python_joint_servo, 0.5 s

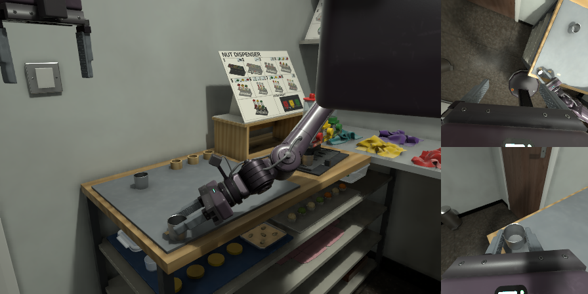R joints 37 40 -101 95 23 -12 49, 447 12 44, 60 66 -45, 74 -67 1, 44. L joints 127 34 -119 91 -84 30 141, 519 203 387, 0 0 -100, 0 -100 0, 110. Torso joints 870. Base. Camera 21 451 411, 55 -78 -30, -82 -57 -1
right.servo_j([0.653, 0.700, -1.756, 1.662, 0.400, -0.214, 0.857])
right.gripper.move(0.044)
left.servo_j([2.222, 0.596, -2.070, 1.592, -1.462, 0.521, 2.461])
left.gripper.move(0.110)
torso.move(0.870)
base.move(0.000, 0.000, 0.000)

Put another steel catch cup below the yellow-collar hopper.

right.servo_j([0.664, 0.796, -1.760, 1.794, 0.416, -0.265, 0.844])
right.gripper.move(0.038)
left.servo_j([2.224, 0.597, -2.069, 1.593, -1.463, 0.522, 2.461])
